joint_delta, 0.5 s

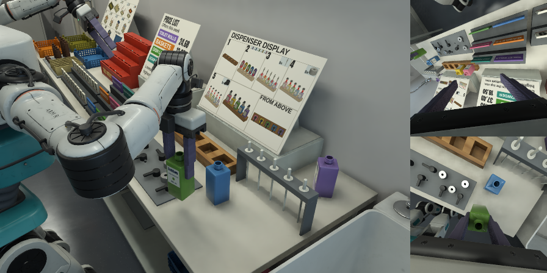R joints 83 101 -75 129 -84 95 27, 282 -426 966, 0 0 -100, 1 -100 0, 49. L joints 92 55 -74 91 -67 75 -163, 539 174 1090, 21 -60 -77, 41 77 -48, 128. Torso joints 360. Base. Camera -177 -895 1445, 66 55 -51, 64 -77 0

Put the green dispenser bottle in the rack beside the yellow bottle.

R491316524424481537652490 L494502498504498494497500 T506 B500500500
